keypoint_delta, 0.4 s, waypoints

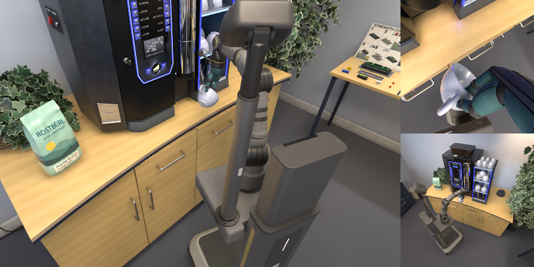R 52 598 1021, -42 68 -60, 37 74 56, 0, tips 13 32 104, 17 43 105, 4 45 104. Base. Camera 1667, 2 64 77, 100 -3 0

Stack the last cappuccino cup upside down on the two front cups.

R572535525401396543397413527t503519492i499484492m500495498
